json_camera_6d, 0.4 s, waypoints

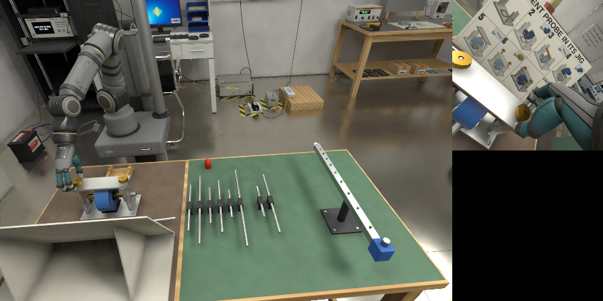R -440 92 745, 2 79 61, -3 61 -79, 36, tips 13 16 104, 17 64 106, 1 64 106. Base. Camera 637, -2 -80 -60
{"arm": {"position": [-0.440, 0.092, 0.745], "rotation": [0.999, -0.002, -0.035, -0.027, 0.610, -0.792], "gripper": 0.036, "thumb": [0.013, 0.016, 0.104], "index": [0.017, 0.064, 0.106], "middle": [0.001, 0.064, 0.106]}, "base": [0.000, 0.000, 0.000]}

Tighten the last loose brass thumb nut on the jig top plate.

{"arm": {"position": [-0.436, 0.088, 0.744], "rotation": [0.663, -0.460, 0.591, 0.749, 0.383, -0.541], "gripper": 0.036, "thumb": [0.012, 0.015, 0.104], "index": [0.018, 0.063, 0.105], "middle": [0.004, 0.063, 0.105]}, "base": [0.000, 0.000, 0.001]}
